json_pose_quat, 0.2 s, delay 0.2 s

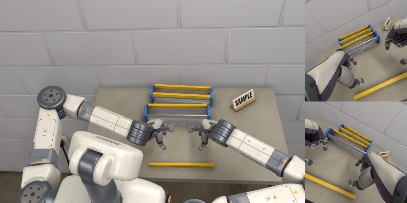R 463 -220 98, -2 25 -97, 100 9 1, 33, tips 15 13 124, 15 80 125, 7 43 74, -10 40 65, -21 40 58. L 451 -76 98, 4 -27 -96, -99 -10 -1, 33, tips 15 -13 125, 15 -80 125, 6 -43 74, -10 -41 64, -21 -38 58. Camera -312 -242 1155, 66 17 -73, 16 -98 -8
{"right": {"position": [0.463, -0.220, 0.098], "rotation": [0.092, -0.668, -0.733, -0.089], "gripper": 0.033, "thumb": [0.015, 0.013, 0.124], "index": [0.015, 0.080, 0.125], "middle": [0.007, 0.043, 0.074], "ring": [-0.010, 0.040, 0.065], "little": [-0.021, 0.040, 0.058]}, "left": {"position": [0.451, -0.076, 0.098], "rotation": [0.088, 0.734, -0.665, 0.105], "gripper": 0.033, "thumb": [0.015, -0.013, 0.125], "index": [0.015, -0.080, 0.125], "middle": [0.006, -0.043, 0.074], "ring": [-0.010, -0.041, 0.064], "little": [-0.021, -0.038, 0.058]}}

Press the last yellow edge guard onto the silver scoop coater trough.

{"right": {"position": [0.405, -0.222, 0.056], "rotation": [0.097, -0.665, -0.735, -0.088], "gripper": 0.034, "little": [-0.021, 0.040, 0.059]}, "left": {"position": [0.392, -0.079, 0.057], "rotation": [0.089, 0.735, -0.665, 0.096], "gripper": 0.034, "thumb": [0.015, -0.014, 0.125], "index": [0.015, -0.081, 0.125], "middle": [0.007, -0.043, 0.073], "ring": [-0.010, -0.040, 0.065], "little": [-0.021, -0.039, 0.060]}}
